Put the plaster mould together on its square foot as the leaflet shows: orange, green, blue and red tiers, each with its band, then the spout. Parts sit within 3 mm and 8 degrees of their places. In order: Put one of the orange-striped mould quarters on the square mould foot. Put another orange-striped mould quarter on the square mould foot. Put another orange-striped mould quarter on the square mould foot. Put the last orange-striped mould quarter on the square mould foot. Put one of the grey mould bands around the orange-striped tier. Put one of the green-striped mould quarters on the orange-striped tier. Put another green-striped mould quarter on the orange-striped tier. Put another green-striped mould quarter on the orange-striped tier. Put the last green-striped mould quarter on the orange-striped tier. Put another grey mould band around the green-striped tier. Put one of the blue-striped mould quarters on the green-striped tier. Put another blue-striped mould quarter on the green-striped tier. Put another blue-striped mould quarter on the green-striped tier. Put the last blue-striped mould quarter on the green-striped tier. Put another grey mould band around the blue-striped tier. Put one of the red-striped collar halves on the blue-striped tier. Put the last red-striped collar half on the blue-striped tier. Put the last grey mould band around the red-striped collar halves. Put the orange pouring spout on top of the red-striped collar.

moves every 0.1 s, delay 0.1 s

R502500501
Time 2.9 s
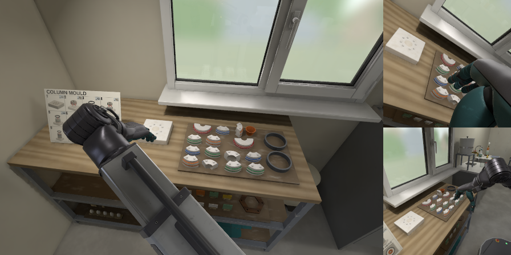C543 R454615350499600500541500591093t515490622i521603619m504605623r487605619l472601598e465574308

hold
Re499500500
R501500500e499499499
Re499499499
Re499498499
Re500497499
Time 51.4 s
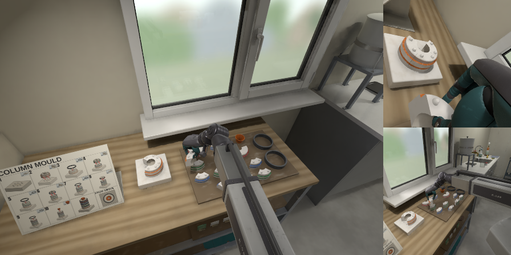C543 R498680397495600505413494549005t516528622i516563622m507532570r492528564l483531557e532630359

R447496500500483502500
R446497500501482502500
R449499500501482502500
R450500500500482502500
R454501500500482502500
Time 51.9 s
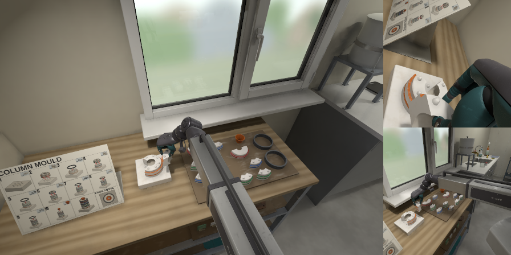C543 R469679397492600504402492517005t516528622i516563622m507532570r492528564l483531557e509630370

R458502500500481502500
R462504501500481502500
R466506501500482502500
R472507500500483502500
R479507500499485502500
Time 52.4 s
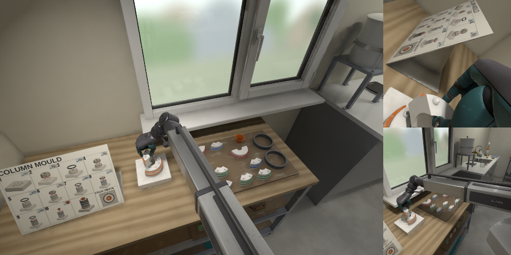C543 R445681397489599501402489482005t516528621i516563622m507532570r492528564l483531557e488633382

R489504501499491502500
R498501501
hold
hold
R504509499500499501500
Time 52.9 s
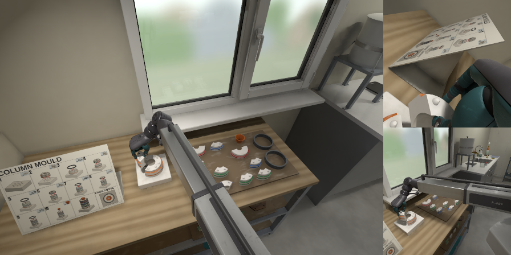C543 R439683396487599498406487468005t516528621i516563622m507532570r492528564l483531557e482635387

R506520499501497502500
R506525500
R505527501
R503522501
R502515500
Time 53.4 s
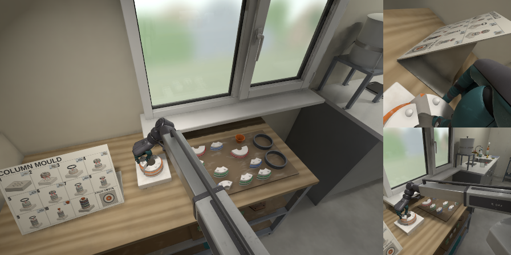C543 R441694396485599499407486465005t516528621i516563622m507532570r492528564l483531557e484645387

R502510500
R502507501t500509497i501491498
Rt500503499i500497499r500500499
R501500500t500499500i500501500r500500499
Rr499500500
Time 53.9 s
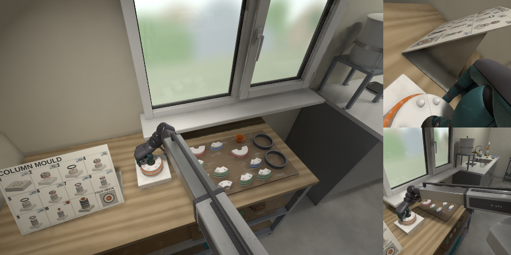C543 R441700396485599499407486465006t516527621i516564622m507532570r492528564l483531557e484650387

Rt500499500i500501500r499500500
Rt500499500i500501500r500500499
Rt500497500i500503500r501500500
Rt500492500i500508501m500500504r500500503l500500504
Rt500493500i500509501m500501507r500499505l500500505
Ri500508500m500500509r499502509l500500506
Rm499503510l500501508
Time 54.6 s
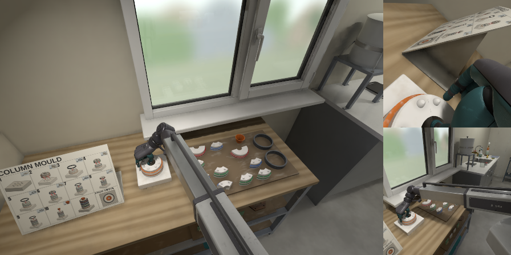C543 R441700396485599499407486465017t515520622i516572623m507532573r492528568l483531560e484650387

Rm499502506r500501504l500501505
Ri499501500m499503506r500501503
Rm500501503r500501503l500501502
Rm500501503l500501502
Rm500501502l500500504
Rm500501502
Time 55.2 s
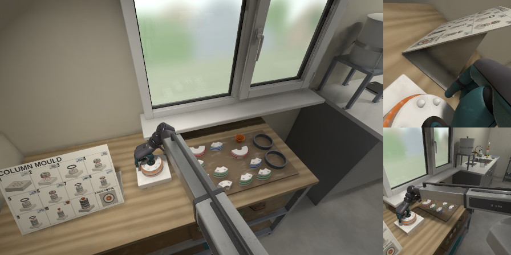C543 R441700396485599499407486466023t515518622i515577623m506536586r492531578l482532569e484650387

R501497500l500500502
R501486500
R503475501500501500500
R511476501500506500500l500500501
R521484502500512500500
R530489503501516499500
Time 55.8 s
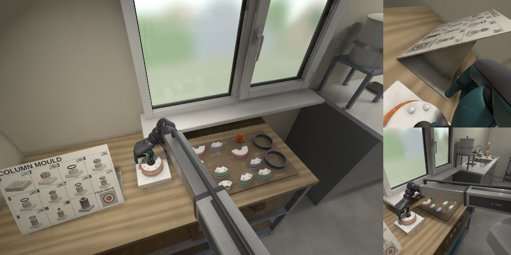C543 R443692396486599500406486469024t515518622i515577623m506536586r492531578l482532570e486643386

R535492504501518499500
R540494504500519499500
R546496505500519498500
R550497506500518498500
R552498506500518498500
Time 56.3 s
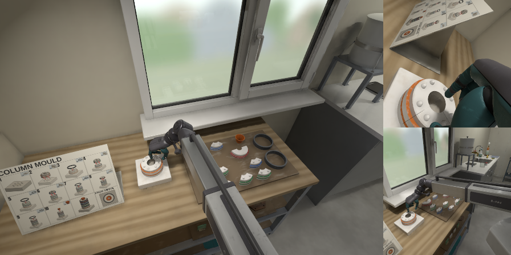C543 R466688399489599505401489506024t515518622i515577623m506536586r492531578l482532570e510638374

R553499506501517498500
R554500506501517498500
R555501506500516499500
R554501506499516499500
R554501506500516498500
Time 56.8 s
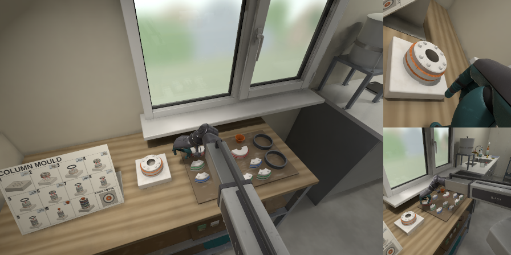C543 R493688402493599508407490535024t515518622i515577623m506536586r492531578l482532570e529637367

R554502506500515498500
R555503506499515498500
R554503506499514498500
R554503507500514498500
R554504507500514498500
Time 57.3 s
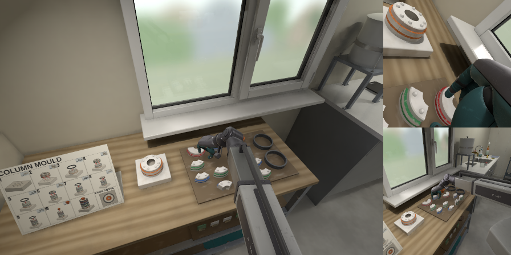C543 R526689406498600508423493563024t515518622i515577623m506536586r492531578l482532570e554638362

R554504507499515498500
R554504507499515498500
R554505507499515499500
R554506506499515499500
R554506507499515498500
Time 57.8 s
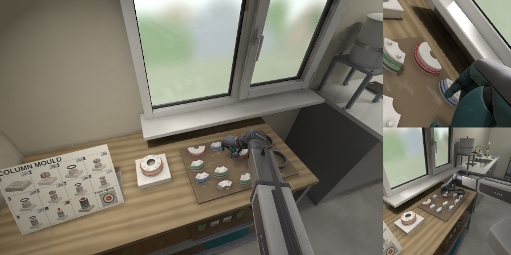C543 R556692409501600506444495582024t515518622i515577623m506536586r492531578l482532570e572640360

R555506507499516498500
R555506507499516498500
R554506507499516498500
R554507507499517499500
R553508507499518499500
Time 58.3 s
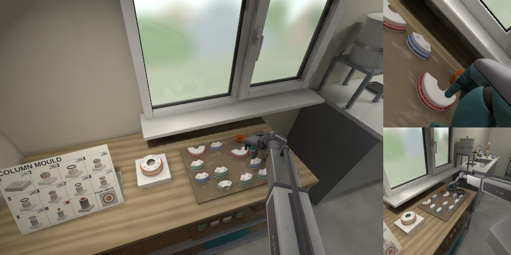C543 R582695412505600504468498595024t515518622i515577623m506536586r492531578l482532570e587641361

R551508506499519499500
R547507506499519498500
R542507506498518498500
R539507506498518499500
R531507505499517499500
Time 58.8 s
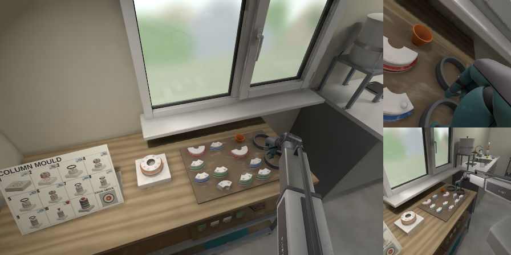C543 R609699415506600499503501600024t515518622i515577623m506536586r492531578l482532570e601644364

R524506504499516499500
R514503502499509499500
hold
hold
R500501501
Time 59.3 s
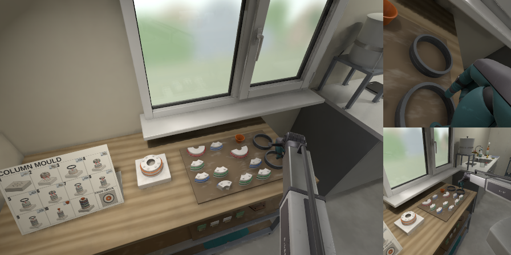C543 R620701416506600496524502597024t515518622i515577623m506536586r492531578l482532570e605646367

hold
hold
R500500500
R500501500
R500501500
hold
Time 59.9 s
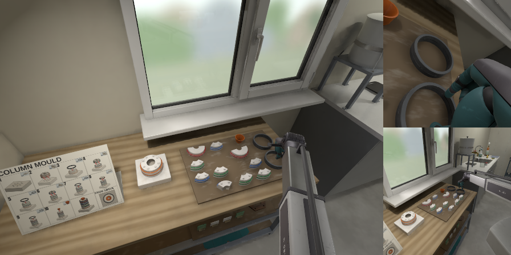C543 R620701417506600496524502597024t515518622i515577623m506536586r492531578l482532570e605646367

hold
Ri500501500
Rt499494502i500510499m499504505r499501501
Rt499476502i501528494m498522521r498509515l499503506
Rt500458494i502541485m497556528r495539535l494521526
Rt499456484i505539480m498583512r495580529l487556530
Rt498469482i503523485m499572495r496589504l488580506
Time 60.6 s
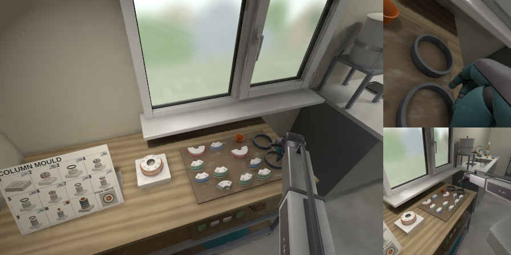C543 R620702417506600496524502597071t515495624i516603617m504559608r489542596l480537580e605646367

Rt500485488i504514489m501537490r501563487l491569482
Rt501495494m501516492l497537477
Ri502504497r502508494l501511489
R501501500t501501500i501497503m500501501r500499502l503500500
R503509502500501500500t500504503i500494505m500495505r500495505l502499501
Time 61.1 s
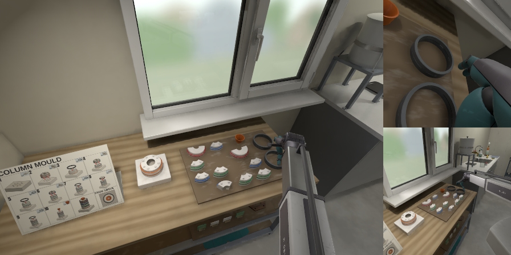C543 R620702417506600496524502597093t515463605i521630599m504631603r488632600l468621581e605647367

R505518504t500505503i500494505l501498503
R504522504t500505503i500494505m500495505r500494505
R502521501t500505503i500495504m500495504r500495504
R501518500t500504505r500496503l501497503
R500512500t500504502m500499500
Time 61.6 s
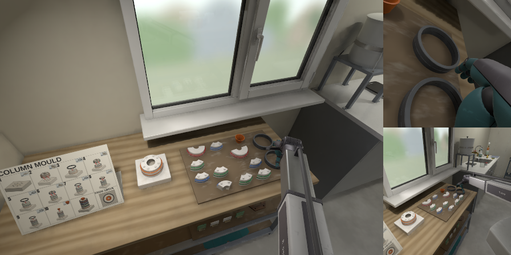C543 R621711418506600496525502597093t515469609i521622607m504624610r488624607l470619584e606654369

R500507500t500500499m500499501l501499501
Rt500501501i500501500m500501500
Rt500504503i500499501m500499501
Rt500500502i500499501m500499501r500499501
Rt500502502i500496503m500495503r500495504l501497503
Rt500506503i500493505m500492505r500492506l501494506
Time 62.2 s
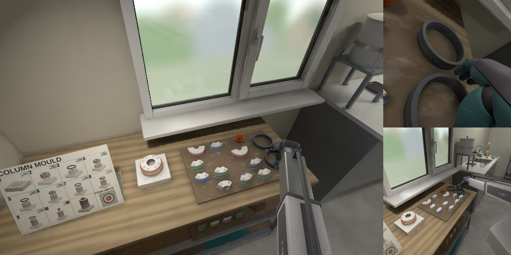C543 R621714418506600496525502597093t515474614i521620609m504622612r488622609l471617586e606657369

Rt500510505i500490507m500490507r500494504l501492508
Rt500510504i500495503m500496503r500494504l500496504
Rt500506503i500495503m500496503r500495503l500496503
R501500500t500498501i500498501m500499500r500494504l500494504
Rt499496498i500495502m500497500
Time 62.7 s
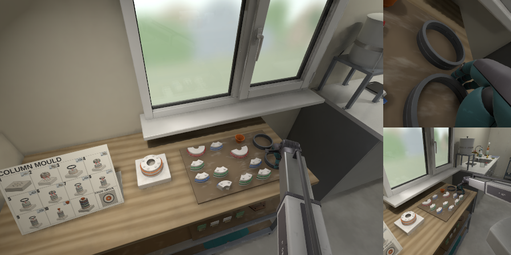C543 R621714418506600496525502597093t515482618i521612614m504614618r488612616l471608594e606657369

Rt500502500i500494502m500497500
Rt500505501
Rt500508503i500494503m500496502r500498501l500499501
Rt500510502i500493503m500495503r500495501l500497503
Rt499511502m500494503r500493502
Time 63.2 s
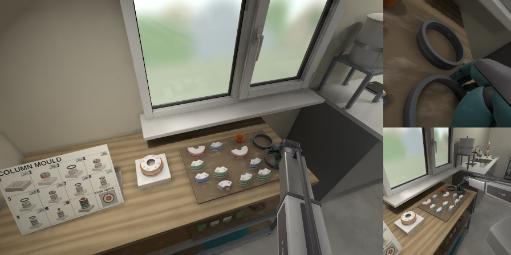C543 R621714418506600496525502597093t515481618i521609616m504610619r488609618l471603597e606657369

R501498500t499511503i500492504r500496501l500497502
R501495500t498510502m500494502r500499500
R501487500t497508502
R501479500t497505501i499494502m500495502
R500477500t498503500i499495502m500496501r501499500
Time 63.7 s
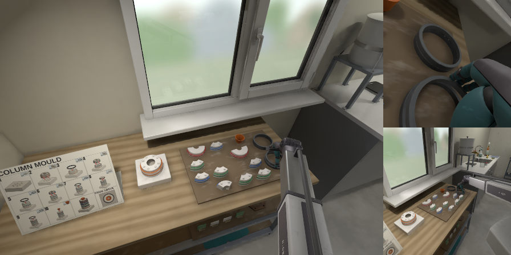C543 R621708418506600496525502597093t515482618i521609617m504611620r487608618l471600599e606652369

R500480500t498502499i499496501
R501488500t499501500r501500500
Rt499501500i500496501m501497501r500501500
Rt499500500
Rr500501500
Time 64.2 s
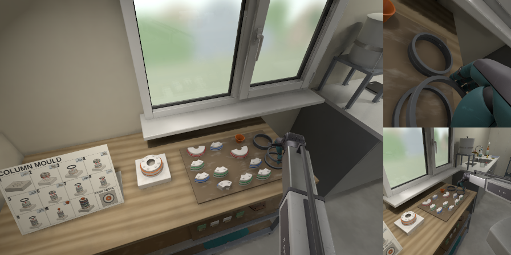C543 R621703418506600496525502597093t515481618i521609617m504611621r488609617l471600599e606647368

R498499500m500497501r499500500
R485495498500496500500r500499500
R471490496500493500500t500502500r500498501
R458488495500492501500r501500500
R450489495500491501500r500501500
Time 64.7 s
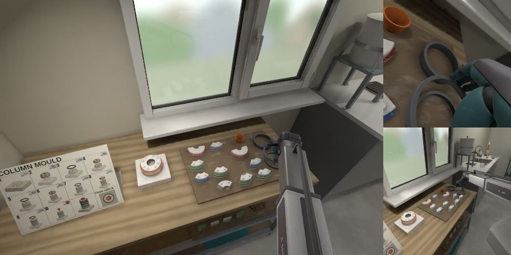C543 R612700417507600497518502598093t516481617i521609616m504611621r488608618l471600599e601646367

R448490495501492500500t499502501r500499500
R447491494501493501500
R448492494500493501500
R447493494500493501500t499502500r500501500
R447494494500494501500r500502499
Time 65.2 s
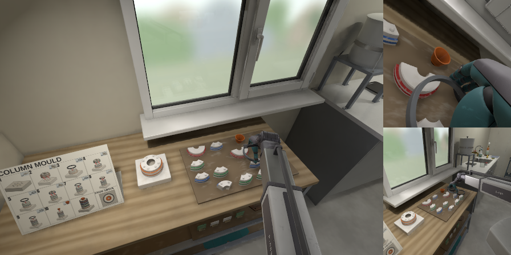C543 R582695414507600499503501600093t516481618i521609616m504610621r488608618l471600599e579641362

R448494494500494501500t499501500r500501500
R448495495500494501500r500499500
R447496495500494501500r500499500
R447496494500494501500
R448496494500494501500t499500500r500502499
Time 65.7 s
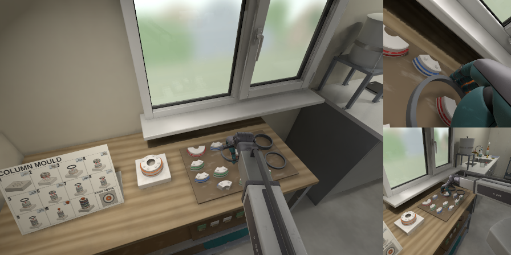C543 R548692410507600500490501600093t516481618i521609616m504611621r488608617l471600599e552638357

R448496495500494501500
R447496495500495501500r500502499
R448497494500495501500t500500499
R447497494500494501500
R447498495500494501500t499502500r500501500
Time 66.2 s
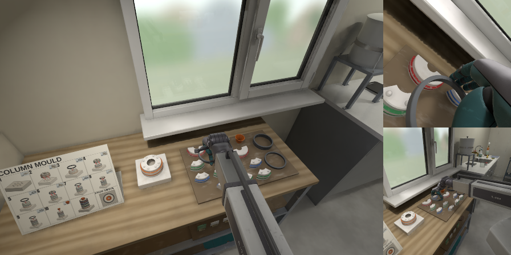C543 R521690407506600501481501598093t516480617i521608617m504610621r488611616l471600599e534637355

R447498495500494501500t499507502i500496502m500497500
R447498495500494501500t499512504i499494503m500496501r500499500
R448499495500494501500t500512504r500497501
R448500494500494501500t499507502r500498501
R447501494501493501500t499504501i500494502m500495501r500501500
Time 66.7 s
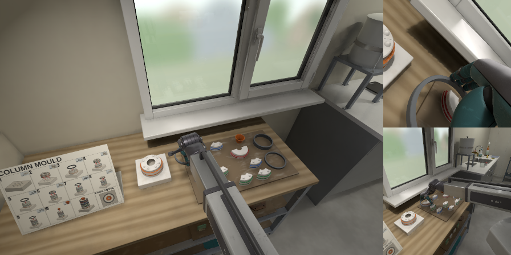C543 R491689404506600502470500595093t516483619i521610617m504611621r488610617l471600599e512636354

R448501495501493501500t499503500i500495502m501496501
R447502495500493502500t499502500r499500500
R448503495500492502500t499501500r500499500
R449504495500491501500t499501500
R458505496500491501500t499501500r500501500
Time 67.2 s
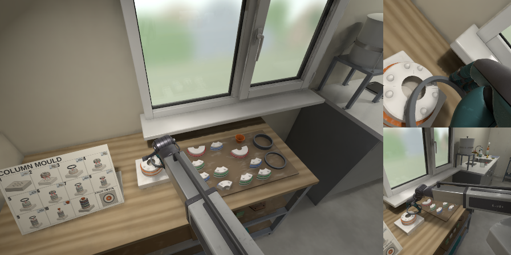C543 R461691401505600503457499590093t516481618i522609617m504611621r487610617l471600599e489638354

R469505497500492501500i499497501r500502499
R485503499t499500499
R497500500r500499500
Rm500497500r500501500
Rt500501500i500497501
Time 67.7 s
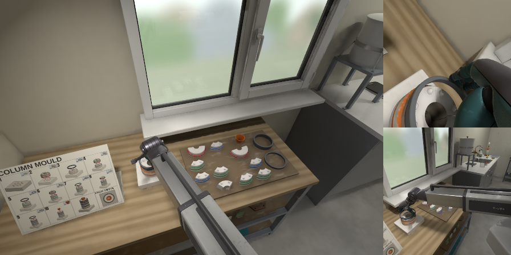C543 R449693399504600503449499586093t515480617i521609617m504610621r487611616l471600599e479639354

Rt500506502i500496501r501500500
Rt500511504i500494502m500496501r500497501
Rt500513504
R502499501t499510503i499493503m500494502
Rt499507502i499493503m500495502r500501500
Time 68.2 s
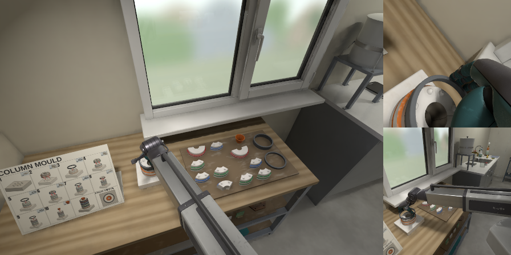C543 R449693399504600503449499586093t516483619i522610616m504612620r487610617l471600599e479639354

Rt498504501i499493503
Rt498502500i499495502m501495501
Rt499502500r500499501
R501503500t499501500m501496501r500498501
R501509499499500501500t499501500r500497501
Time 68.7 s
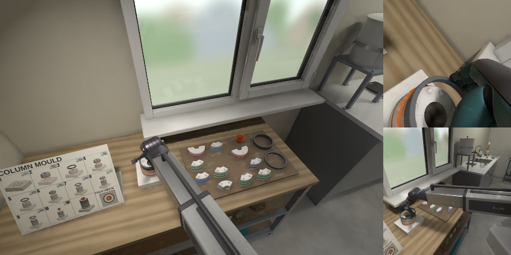C543 R449693399504600503449499586093t515481618i521609617m504611621r487610617l471600599e479639354

R500512499t499501500m500497501r500497501
R501510500t500501499i500497501r500499500
R501507500
R501506500
R501506500t499501500
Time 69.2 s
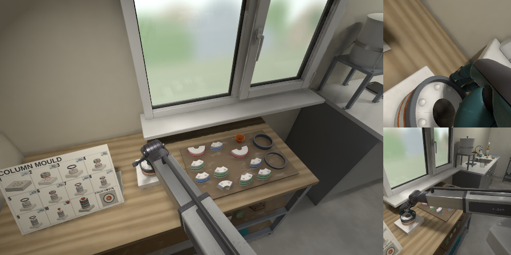C543 R449698399503600503449499586093t516481617i521609617m504611621r487608618l471600599e479644354

R501507501t498505502i500495502m501496501
R501505500t499503501i500498501m500498500
R502502500t501500500i500501500m499500500
Rt498499500m500501500r500501500
R501500501t500498499r500501499l500501499
